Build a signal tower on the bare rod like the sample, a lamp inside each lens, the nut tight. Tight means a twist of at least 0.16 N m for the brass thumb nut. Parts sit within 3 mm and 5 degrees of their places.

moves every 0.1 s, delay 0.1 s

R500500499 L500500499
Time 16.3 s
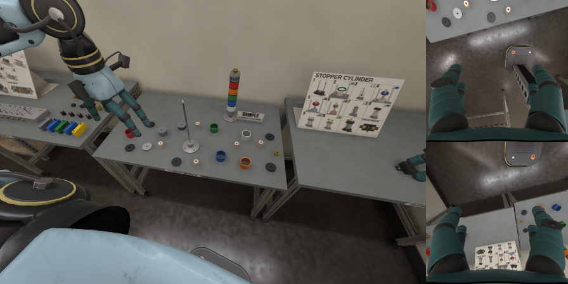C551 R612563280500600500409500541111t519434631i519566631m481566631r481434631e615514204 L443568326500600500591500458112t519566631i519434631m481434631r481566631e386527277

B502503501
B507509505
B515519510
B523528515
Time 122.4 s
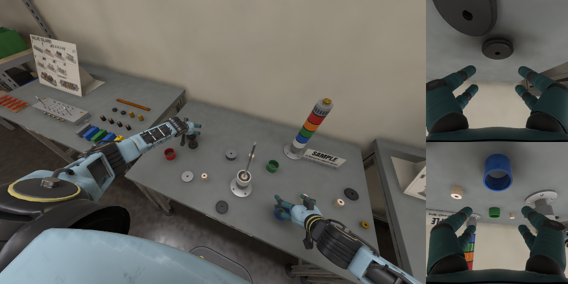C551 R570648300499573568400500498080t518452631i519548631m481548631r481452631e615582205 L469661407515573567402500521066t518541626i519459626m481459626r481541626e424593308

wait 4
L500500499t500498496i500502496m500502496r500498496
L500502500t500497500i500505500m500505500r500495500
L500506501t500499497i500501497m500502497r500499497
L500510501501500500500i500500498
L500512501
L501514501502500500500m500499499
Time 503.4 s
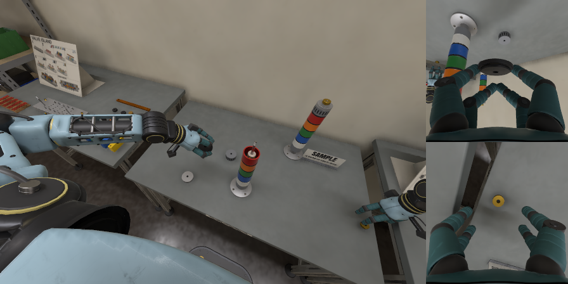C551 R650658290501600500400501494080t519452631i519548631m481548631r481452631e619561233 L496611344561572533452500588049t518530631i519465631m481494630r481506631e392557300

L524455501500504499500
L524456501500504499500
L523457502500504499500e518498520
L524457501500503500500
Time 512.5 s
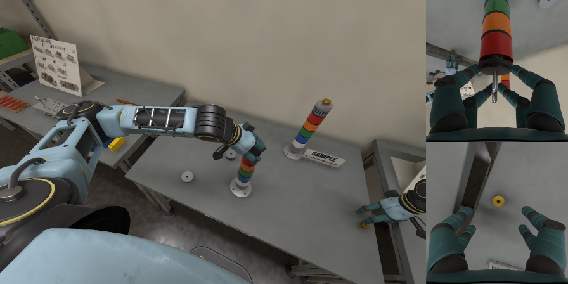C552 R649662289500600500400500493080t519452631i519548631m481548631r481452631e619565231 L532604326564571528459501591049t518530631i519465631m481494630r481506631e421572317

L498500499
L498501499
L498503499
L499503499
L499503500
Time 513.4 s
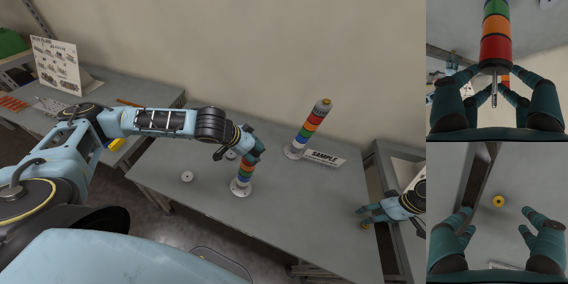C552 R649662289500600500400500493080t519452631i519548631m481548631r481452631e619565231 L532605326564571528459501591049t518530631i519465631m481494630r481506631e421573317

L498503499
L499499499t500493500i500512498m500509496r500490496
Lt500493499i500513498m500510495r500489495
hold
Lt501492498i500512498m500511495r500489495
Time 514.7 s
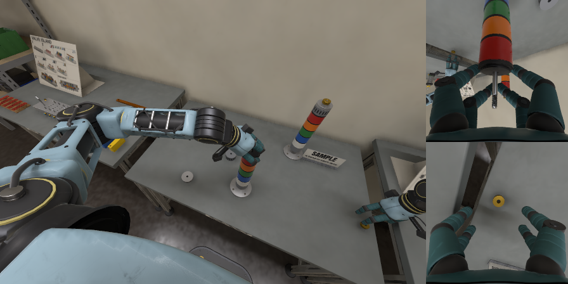C552 R649662289500600500400500493080t519452631i519548631m481548631r481452631e619565231 L532606326564571528459501591049t519530631i519465631m481493630r481506631e420573317

Lt500522500i500478500m500461501r500540500
Lt500514500i500485500m500467500r500534500
Lt500503500i500497499
Li500505499
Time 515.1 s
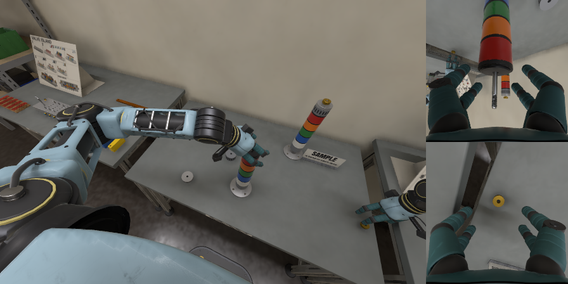C552 R649662289500600500400500493080t519452631i519548631m481548631r481452631e619565231 L532606326564571528459501591088t519550631i519446631m481457632r481543632e420573317

Li500506500
Li500504500m500498500
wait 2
L497502499
L494505498
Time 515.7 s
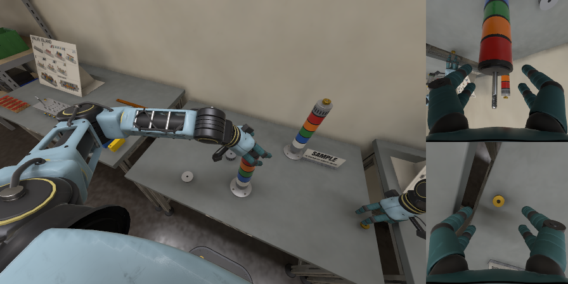C552 R649662289500600500400500493080t519452631i519548631m481548631r481452631e619565231 L532606326564571528459501591081t519548631i519451631m481452631r481548631e420573317

L488510495
L482516492
L476522490
L472527489
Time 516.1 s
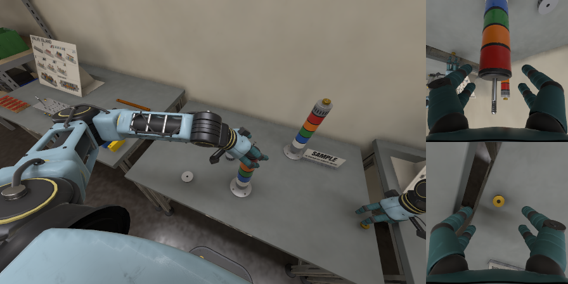C552 R649662289500600500400500493080t519452631i519548631m481548631r481452631e619565231 L528609324564571528459501591081t519548631i519451631m481452631r481548631e415574314

L470529489
L470530491
L471530500
L474530510
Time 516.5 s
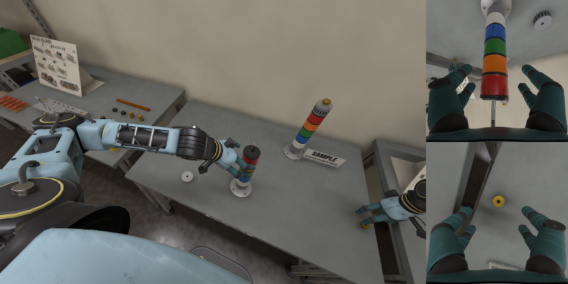C552 R649662289500600500400500493080t519452631i519548631m481548631r481452631e619565231 L519619321564571528459501591081t519548631i519451631m481452631r481548631e406574308

L477528520500498501500
L479526526500496501500
L479524529500495500500
L480524530500494500500
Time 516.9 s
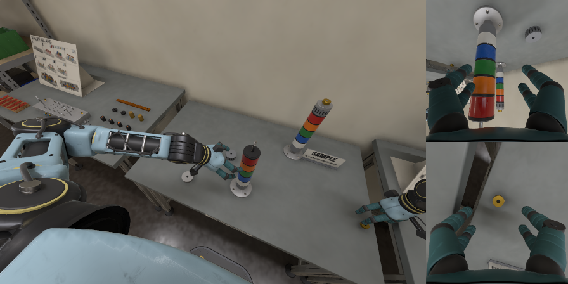C551 R650657290500600500400500494080t519452631i519548631m481548631r481452631e619561233 L513624330564572529458501591081t519548631i519451631m481452631r481548631e402569308

L480524531500493500500
L482525531500493500500
L489525533501493500500
L498526533501493500500
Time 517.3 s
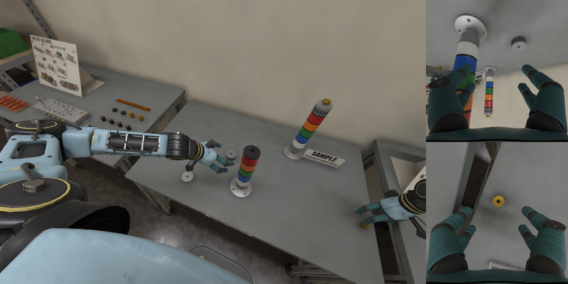C552 R649662289500600500400501493080t519452631i519548631m481548631r481452631e619565231 L505637338561572534451501587081t519548631i519451631m481452631r481548631e401574303

L509525533501493501500
L517524531500493501500
L522522530500493500500
L524521530500493500500
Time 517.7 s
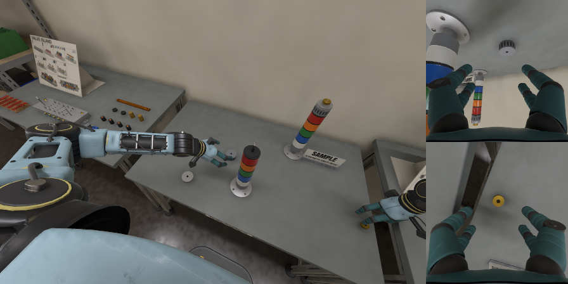C552 R649662289501600500400501493080t519452631i519548631m481548631r481452631e619565231 L507645348558572538445500584081t519548631i519452631m481452631r481548631e406579306

L524521529501493500500
L524522528501493500500
L524522527501493500500
L523523526501493500500
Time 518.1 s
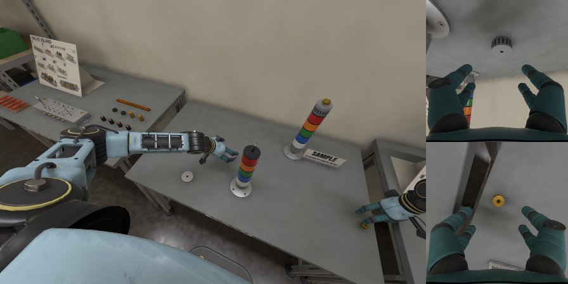C552 R649662289501600500400501493080t519452631i519548631m481548631r481452631e619565231 L515652358556572542439501579081t519548631i519452631m481452631r481548631e417586309

L521527523
L517531518
L510533511
L505531505
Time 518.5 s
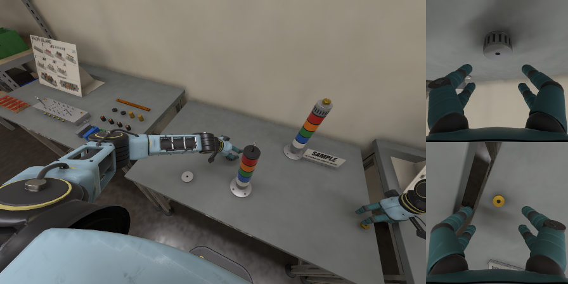C552 R649662289501600500400501493080t519452631i519548631m481548631r481452631e619565231 L522663367553572545435500576081t519548631i519452631m481452631r481548631e431593311

L501524501
L499517499
hold
L499503499
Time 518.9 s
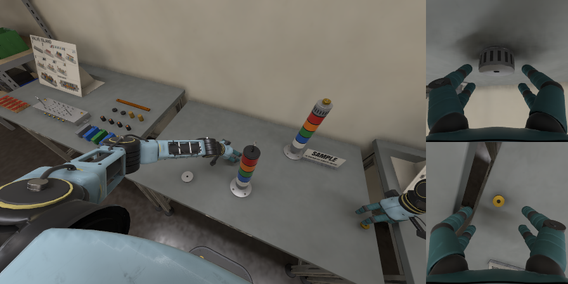C552 R649662289500600500400500493080t519452631i519548631m481548631r481452631e619565231 L523671368553571546435500576081t519548631i519452631m481452631r481548631e435596309

hold
hold
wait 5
Lt500495500i500505500m500504500r500496500
hold
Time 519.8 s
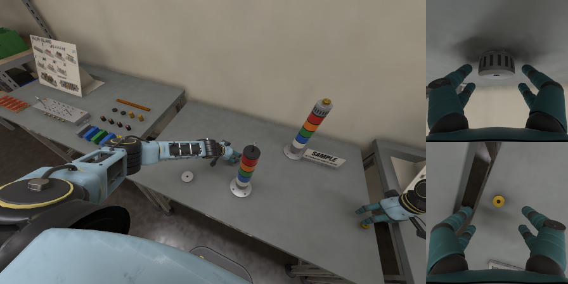C552 R649662289500600500400500493080t519452631i519548631m481548631r481452631e619565231 L523672368553571546434500575079t519547631i519452631m481453631r481547631e435596309

Lt500495500i500505500m500504500r500496500
Lt500495500i500505500m500504500r500496500
Lt500495500i500505500m500504500r500496500
Lt500495500i500505500m500504500r500496500
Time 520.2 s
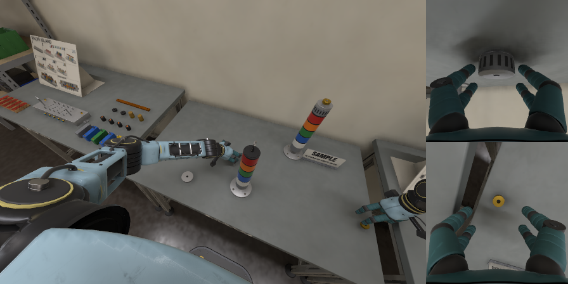C552 R649662289500600500400500493080t519452631i519548631m481548631r481452631e619565231 L523672368553571546434500575066t519540631i519458631m481457631r481542631e435596309

Lt500495500i500505500m500505500r500496500
Lt500495500i500505500m500505500r500495500
Lt500495500i500505500m500505500
Lt500495500i500505500m500505500r500495500
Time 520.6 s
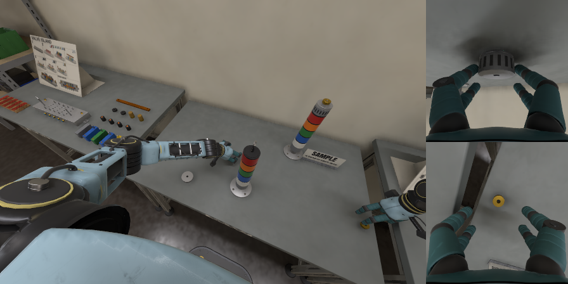C552 R649662289500600500400500493080t519452631i519548631m481548631r481452631e619565231 L523672368553571546434500575056t519535631i519463631m481462631r481538631e435596309

Lt500495500i500505500m500505500r500495500
Lt500499500i500501500m500505500r500495500
Lm500505500r500495500
Lt500501500m500505500r500495500
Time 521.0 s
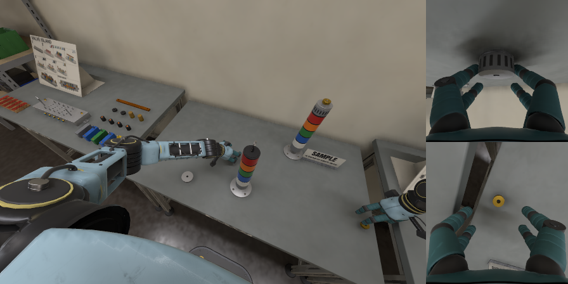C552 R649662289500600500400500493080t519452631i519548631m481548631r481452631e619565231 L523672368553571546434500576052t519533631i519465631m481468631r481532631e435596309

Lm500505500r500495500
Lm500505500r500495500
Lm500506500r500494500
Lm500506500r500494500
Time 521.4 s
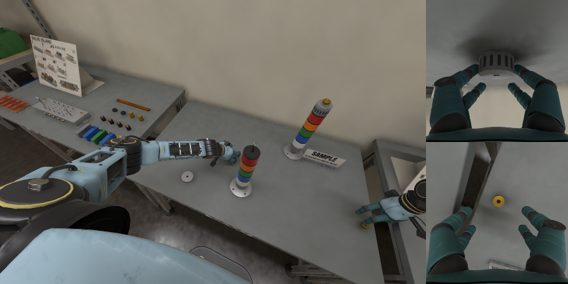C552 R649662289500600500400500493080t519452631i519548631m481548631r481452631e619565231 L523672368553571546434500575052t519533631i519465631m481474631r481527631e435596309

Lm500506500r500494500
Lm500506500r500494500
Lm500506500r500494500
Lm500506500r500494500
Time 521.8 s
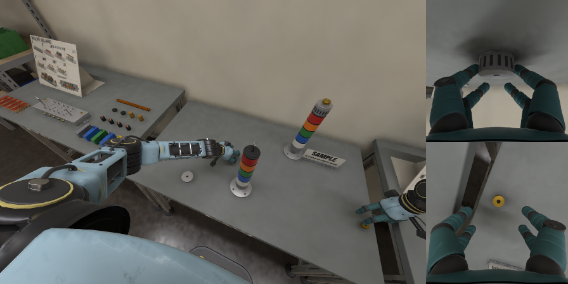C552 R649662289500600500400500493080t519452631i519548631m481548631r481452631e619565231 L523672368553571546434500575052t519533631i519465631m481481631r481520631e435596309

Lm500506500r500494500
Lm500506500r500494500
Lm500506500r500494500
Lm500506500r500494500
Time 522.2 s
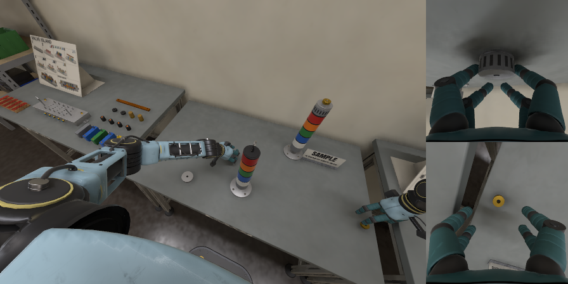C552 R649662289500600500400500493080t519452631i519548631m481548631r481452631e619565231 L523672368553571546434500575052t519533631i519465631m481487631r481513631e435596309

Lm500506500r500494500
Lm500506500r500494500
Lt500498500i500503500m500503499r500497499
Lt500493499i500511499m500508496r500492496
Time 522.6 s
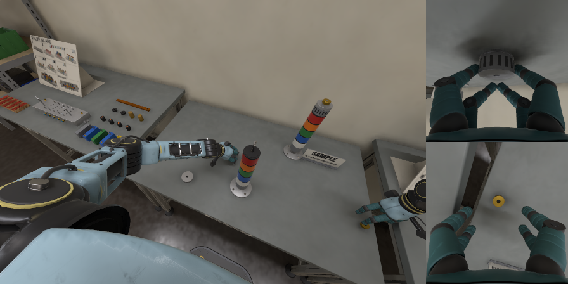C552 R649662289500600500400500493080t519452631i519548631m481548631r481452631e619565231 L523672368553571546434500575052t519533631i519465631m481493632r481507632e435596309

Lt500488497i500518496m500515491r500485491
Lt500486497i500521495m500517490r500483490
Lt500486497i500522495m500518490r500482490
Lm500517491
hold
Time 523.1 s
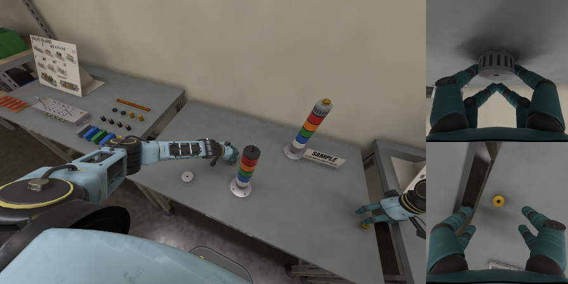C552 R649662289500600500400500493080t519452631i519548631m481548631r481452631e619565231 L523672368553571546434500575048t519531631i519467631m481495630r481505630e435596309

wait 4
L499496499
L499492499
L499483499
L500475499
L501465498500501500500
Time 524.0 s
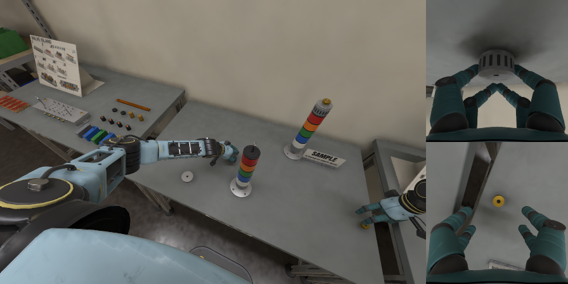C552 R649662289500600500400500493080t519452631i519548631m481548631r481452631e619565231 L523670368553571546434500575048t519531631i519467631m481495630r481505630e434595310

L501459496500502500500e487478511
L501455494500504500500e486476511
L500454493500504500500
L499453491499505500500
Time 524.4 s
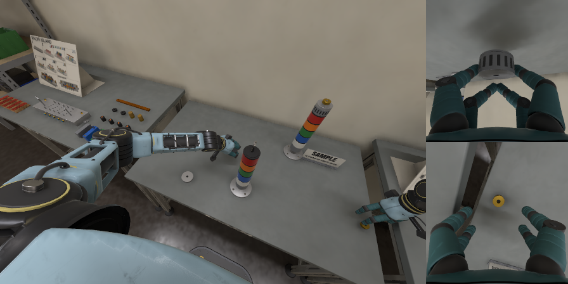C552 R649662289500600500400500493080t519452631i519548631m481548631r481452631e619565231 L524655367554571545436500577048t519531631i519467631m481495630r481505630e428587313

L499453489499505500500
L500452489499505500500
L501453489500505500500
L501452489500506500500
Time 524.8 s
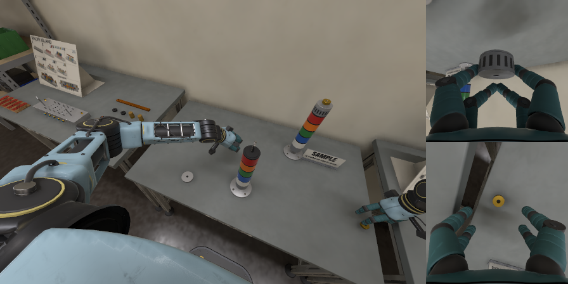C552 R649662289500600500400500493080t519452631i519548631m481548631r481452631e619565231 L524640364556572542440500580048t519531631i519467631m481495630r481505630e423580315

L501452489500506500500
L501452489500505500500
L501453488499505500500
L501453488499505500500
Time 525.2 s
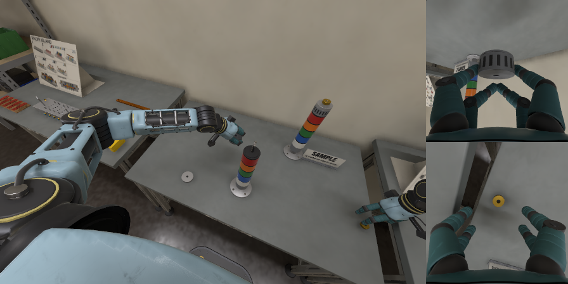C552 R649662289500600500400500493080t519452631i519548631m481548631r481452631e619565231 L524626361558572539444500583048t519531631i519467631m481495630r481505630e420575316

L501453488499506500500
L500453489500505500500
L500453490500505499500
L501452489500505499500
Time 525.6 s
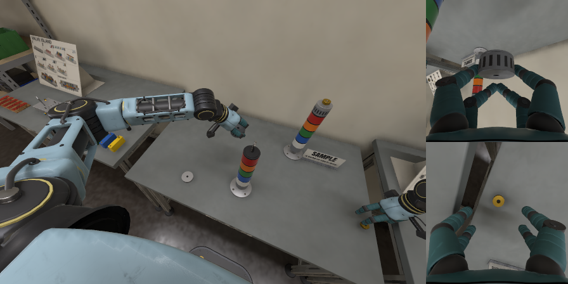C552 R649662289500600500400500493080t519452631i519548631m481548631r481452631e619565231 L525609357560572535450500586048t519531631i519467631m481495630r481505630e417568317

L501452489500505500500e500480504
L502452487500506500500
L502454485499505500500
L504460478499505500500
